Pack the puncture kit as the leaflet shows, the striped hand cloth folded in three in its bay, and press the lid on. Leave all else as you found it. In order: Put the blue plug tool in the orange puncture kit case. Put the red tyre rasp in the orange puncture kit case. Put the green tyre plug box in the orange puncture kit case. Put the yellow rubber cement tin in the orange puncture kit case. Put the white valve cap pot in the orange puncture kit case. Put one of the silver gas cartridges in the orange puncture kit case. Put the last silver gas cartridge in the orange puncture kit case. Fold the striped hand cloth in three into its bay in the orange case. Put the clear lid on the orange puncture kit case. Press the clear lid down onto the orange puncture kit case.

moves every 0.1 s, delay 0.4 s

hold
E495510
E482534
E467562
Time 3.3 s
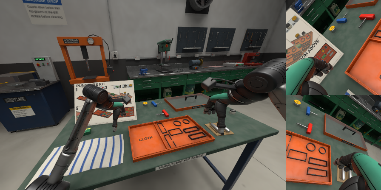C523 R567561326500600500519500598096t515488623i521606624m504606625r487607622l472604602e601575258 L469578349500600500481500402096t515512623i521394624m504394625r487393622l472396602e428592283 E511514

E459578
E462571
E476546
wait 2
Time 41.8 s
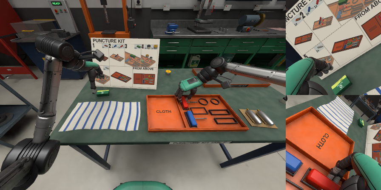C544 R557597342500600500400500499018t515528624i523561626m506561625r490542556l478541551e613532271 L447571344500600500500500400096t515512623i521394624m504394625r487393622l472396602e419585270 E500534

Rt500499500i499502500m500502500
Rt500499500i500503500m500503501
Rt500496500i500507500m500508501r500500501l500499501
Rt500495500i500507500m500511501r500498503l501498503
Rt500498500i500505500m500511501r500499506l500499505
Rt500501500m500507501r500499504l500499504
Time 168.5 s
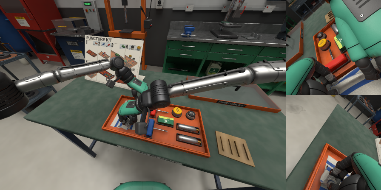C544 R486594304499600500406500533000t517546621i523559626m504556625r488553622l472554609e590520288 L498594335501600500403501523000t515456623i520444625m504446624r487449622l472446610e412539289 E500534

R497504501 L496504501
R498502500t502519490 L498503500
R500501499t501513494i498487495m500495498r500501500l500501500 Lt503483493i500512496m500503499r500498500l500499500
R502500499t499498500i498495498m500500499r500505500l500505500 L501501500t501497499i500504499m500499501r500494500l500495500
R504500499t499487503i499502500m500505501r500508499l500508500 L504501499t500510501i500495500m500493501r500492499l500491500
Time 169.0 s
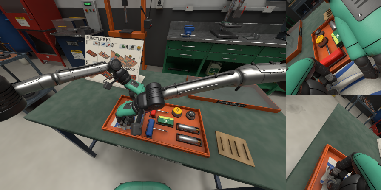C544 R483597304500600500406500533000t517546621i523559626m504556625r488552622l472554609e587521290 L494597336501600500403501523000t515456623i520444625m504446624r487449622l472446610e410540288 E500534

R505499499t499487503i499501500m500503501r500506500 L506500499t500508501i500498500m500496501r500494500l500494500
R505499499t499482503i499508500m500509501r500509500l500507500 L506499498t500515501i500492500m500491500r500492500l500493500
R505499499t500494501i500503500m500503500r500503500l500503500 L505499498t500506501i500497500m500497500r500496500l501497500
R505499499t500493500i500507500m500507500r500507500l500507500 L505499497t500508500i500493500m500493500r500492500l501492500
R505499499t500499500i500501500m500501500r500502500l500503500 L505499498t500502500i500497500m500497500r500497500l500496500
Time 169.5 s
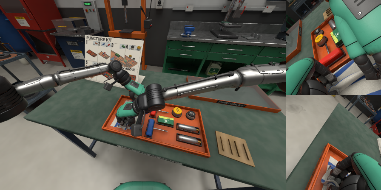C544 R484598304499600500406500533004t515540623i521559625m504559625r488558621l472560609e587522290 L495598335501600500403501523003t515461623i521442625m504442625r487443621l472440610e411541288 E500534

R504497498t500494500i500507500m500506500r500507500l500508500 L504496499t500507500i500492500m500493500r500492500l500492500
R504494498t500498500i500502500m500502500r500502500l500502500 L503493499t500502500i500497500m500498500r500497500l500498500e501494502
R503489498t500497500i500503500m500503500r500504500l500503500e504492496 L503489499t500503500i500497500m500497500r500496500l500497500e501492502
R503485498t500500499i500499500m499500500r499500500l501500500e503489496 L503484500t500500501i500501500m500500501r500501500l500500499e501492501
R502478499t500501500m499500500r499500500 L503478500t500500501e501491501
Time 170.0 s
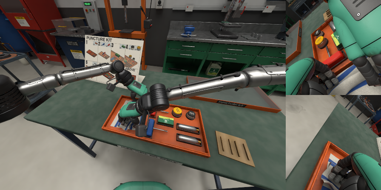C544 R487597304499600500406499533024t515527625i521566625m504566625r488566622l472568609e590522289 L498598335501600500403501523023t515472624i521434625m504434625r487434621l472432610e412541289 E500534

R501475499i500501500m500499500r500498500l500499500 L502475500t500499500i500502500m500501500l500501500e500490500
R501473500t500506499i500498499 L501474499e500489500
R501474501t500501500i501500500 L501474499
R500484500i500499500 L500484499
hold
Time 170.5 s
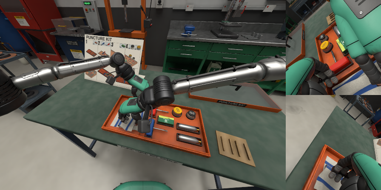C544 R488589303499600500406499533028t515525624i521568625m503569625r487569622l473571610e592517286 L499589334501600500403501523028t515475625i521432625m504431626r487431621l472429609e412536289 E500534

L500500500
hold
R500500500 L501501499t500498500i500502500m500502500r500502500l500502500
L502508499t500496499i500501500m500501500
L503517498t500498500i500501500m500502500l500502500
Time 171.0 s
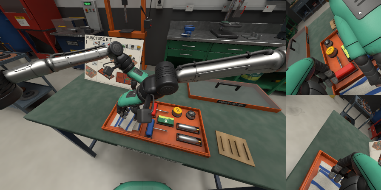C544 R488581303499600500406499533026t515527624i521567625m504568625r487568622l472571610e594513284 L499581334501600500403501523027t515474624i521433625m504432625r487432621l472430609e412533290 E500534

L504523498t500499500m499500500r500503500l500503500
L505524498t500495499i500502500m500501500r500503500l500503500
L504521499t500500501i500501500
L503516499t500496499i500502500m500501500e502504501
L501512499t500501500m500502500
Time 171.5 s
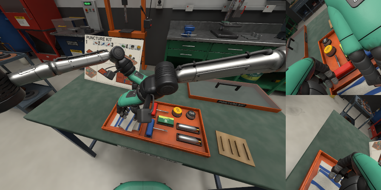C544 R488581303499600500406500533026t515527624i521567625m504568625r487568622l472571610e593513284 L500586334501600500403501523022t515472624i521434625m504434625r487434621l472432609e413534290 E500534

L500508499t500498499m500501500r500503500l500503500
L499505500t501494499i500503500m500501500
L497502500t500498501i500504500m500504500r500504500l500505500
L497501500t500499501i500504500r500504500l500504500
L497501500t499499501i500504500m500504500r500504500l500506500
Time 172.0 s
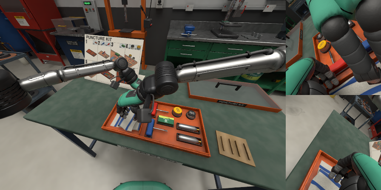C544 R488580303499600500406500533026t515527624i521567625m504568625r487568622l472571610e593513284 L502595333501600500403501523018t515469624i521436625m504435625r487436621l472435609e414538290 E500534

L497500501t500496500i500504500m500505500r500505500l500506500
L498500501t500495500i500504500r500505500l501506500
L499500500t500495500i500505500m500505500r500505500l501506500
Lt500496500i500505500m500505500r500505500l500506500
L499500500t500495500i500505500m500505500r500505500
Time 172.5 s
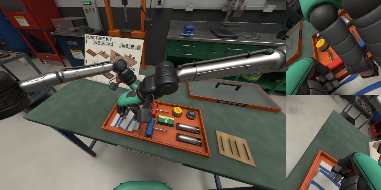C544 R488580303499600500406500533026t515527624i521567625m504568625r487568622l472571610e594513284 L501596333501600500403501523009t515465624i521442625m504440625r487443621l472442610e413539290 E500534

L499499500t500495500i500505499m500505500r500505500
L499496500t500494500i500506499m500505500
L499493500t500493499i500506498m500505500
L498491501t500493498i500504499m500502499
L497490501t501487496i499506498m501503498
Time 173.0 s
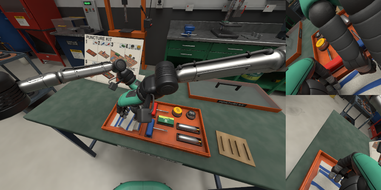C544 R488580303499600500406500533026t515527624i521567625m504568625r487568622l472571610e594513284 L500596333501600500403501523000t515460625i521447626m504448625r487451622l472451610e413539290 E500534

L497490501t502482493i499509497m501505497
L497491501
L498494500
hold
hold
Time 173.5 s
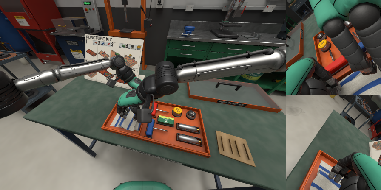C544 R488580303499600500406500533026t515527624i521567625m504568625r487568622l472571610e594513284 L499592334501600500403501523000t515458625i521450626m504449626r487453622l472451610e412538289 E500534

hold
L501500499t501487495i498507497m500504497r500498500l500498500
L503500497t501498498i499497500m500496499r500491501l499493500
L504503497t500512500i500488501m500487500r500484501l499484500
L503506497t500517500i501485500m500487500r500482501l500483500
L501509498t500516500i500487500m500488500r500489499e500501500
L500511499t500508500i499493499r500494499l501494500e500501500
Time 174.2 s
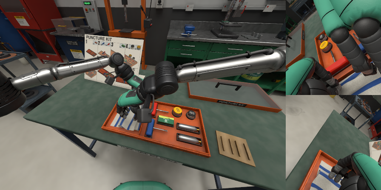C544 R488580303499600500406500533026t515527624i521567625m504568625r487568622l472571610e594513284 L498590334501600500403501523000t515457625i522450626m504449626r487453621l472451610e412537289 E500534

L500510500
L500508499
L500504500
hold
hold
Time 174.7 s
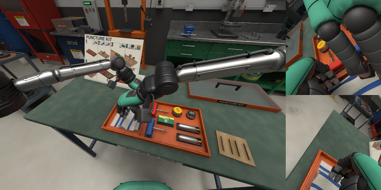C544 R488580303499600500406500533026t515527624i521567625m504568625r487568622l472571610e594513284 L500594333501600500403501523024t515473624i522434626m504434625r487434622l472432610e412538289 E500534

Lt500496500i500502500m500503500r500503500l500503500
L500500499t500495499i500501500m500501500r500506500l500505500
Lt501486497i500506499m500503499
Lt502477492i499512497m500506498r500504500l501504499
Lt503474489i499514495m501507497
Li499511496m501507498r500502500l500502500
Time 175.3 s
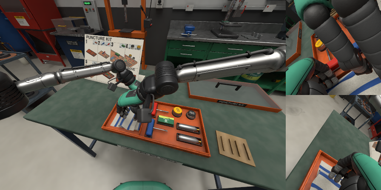C544 R488580303499600500406500533026t515527624i521567625m504568625r487568622l472571610e594513284 L500596333501600500403501523024t515473625i521433625m504434625r487433621l472432610e412539289 E500534

Lt502486494i500510497r500502500l500502500
hold
Lt502486494i500512497m500503500r500503500l500502500
Lt502485493i499513495m500504499r500503500l500503500
Li499514495r500503500l500503500
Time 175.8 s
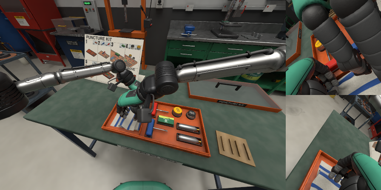C544 R488580303499600500406500533026t515527624i521567625m504568625r487568622l472571610e594513284 L500596332501600500403501523000t516454619i520441623m505442622r487439622l473438609e412539289 E500534

Lt502484493m500504499r500502500
hold
L500499500t503484492i499515495r500501500l500501500
L500498501t503483491i499516494m500505498r500502500l500502500
L499496501
